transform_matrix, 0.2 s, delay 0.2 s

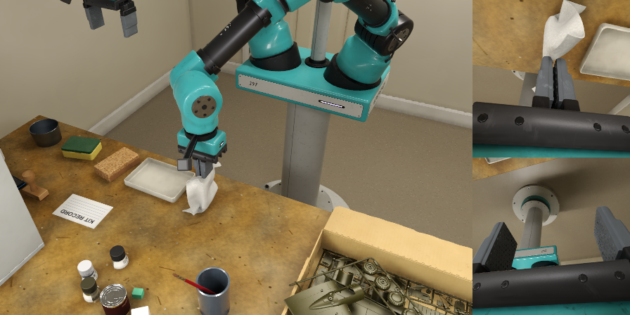R 621 -296 377, 0 0 -100, 0 -100 0, 94. L 714 2 127, -1 0 -100, 5 -100 0, 2. Camera 1291 421 729, -68 -39 -63, -49 87 -1
right matrix: 1.000 0.000 0.000 0.621 0.000 -1.000 0.000 -0.296 0.000 0.000 -1.000 0.377; gripper: 0.094
left matrix: 0.999 0.054 -0.010 0.714 0.054 -0.999 0.002 0.002 -0.010 -0.003 -1.000 0.127; gripper: 0.002

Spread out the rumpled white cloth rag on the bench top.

left matrix: 0.999 0.053 -0.009 0.711 0.053 -0.999 0.002 0.045 -0.009 -0.003 -1.000 0.074
